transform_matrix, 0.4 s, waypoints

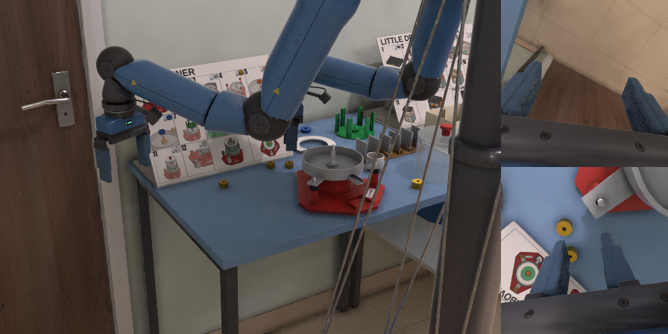R 443 -112 86, 1 1 -100, -70 71 0, 38. L 499 397 177, 0 0 -100, 0 100 0, 94. Base. Camera -515 1176 749, 59 -69 -42, -76 -65 -1
right matrix: -0.711 -0.703 0.007 0.443 -0.703 0.711 0.012 -0.112 -0.013 0.003 -1.000 0.086; gripper: 0.038
left matrix: -1.000 0.000 0.000 0.499 0.000 1.000 0.000 0.397 0.000 0.000 -1.000 0.177; gripper: 0.094
base: 0.000 0.000 0.000

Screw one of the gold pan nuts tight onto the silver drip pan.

right matrix: -0.505 -0.863 0.001 0.463 -0.863 0.505 -0.001 -0.135 0.001 -0.001 -1.000 0.041
